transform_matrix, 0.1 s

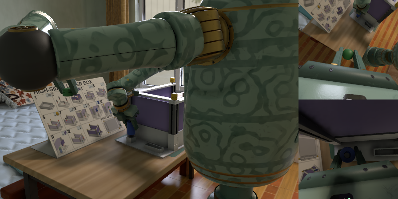R 516 -185 861, 0 -50 -86, -100 0 0, 36. L 456 219 1105, 17 -55 -82, -96 -29 0, 31. Base. Camera -163 767 1265, 51 -83 -23, -85 -53 0
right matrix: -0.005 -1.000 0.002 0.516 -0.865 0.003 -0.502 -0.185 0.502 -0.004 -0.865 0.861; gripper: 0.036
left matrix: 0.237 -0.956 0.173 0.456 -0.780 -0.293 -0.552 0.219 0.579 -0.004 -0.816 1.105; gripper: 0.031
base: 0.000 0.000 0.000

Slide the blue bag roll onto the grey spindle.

right matrix: -0.004 -1.000 0.003 0.518 -0.865 0.002 -0.502 -0.184 0.502 -0.005 -0.865 0.855; gripper: 0.026
left matrix: 0.237 -0.956 0.173 0.455 -0.780 -0.293 -0.552 0.219 0.579 -0.004 -0.816 1.105; gripper: 0.021
